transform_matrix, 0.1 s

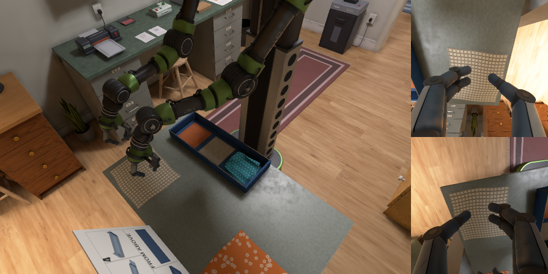R 703 -99 159, -3 0 -100, -100 3 3, 30, tips 0 -24 145, 12 23 146, -12 23 146. L 703 115 159, 0 0 -100, 100 3 0, 29, tips 0 24 146, 12 -22 146, -12 -23 146. Base. Camera 828 678 950, -38 -52 -77, -75 65 -7
right matrix: -0.027 -0.999 -0.032 0.703 -1.000 0.027 0.001 -0.099 0.000 0.032 -0.999 0.159; gripper: 0.030; thumb: 0.000 -0.024 0.145; index: 0.012 0.023 0.146; middle: -0.012 0.023 0.146
left matrix: -0.029 1.000 0.000 0.703 1.000 0.029 0.000 0.115 0.000 0.000 -1.000 0.159; gripper: 0.029; thumb: 0.000 0.024 0.146; index: 0.012 -0.022 0.146; middle: -0.012 -0.023 0.146
base: 0.000 0.000 0.000

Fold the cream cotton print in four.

right matrix: -0.027 -0.999 -0.032 0.703 -1.000 0.027 0.001 -0.098 0.000 0.032 -0.999 0.146; gripper: 0.031
left matrix: -0.029 1.000 0.000 0.703 1.000 0.029 0.001 0.116 0.001 0.000 -1.000 0.145; thumb: 0.000 0.024 0.145; index: 0.012 -0.023 0.146
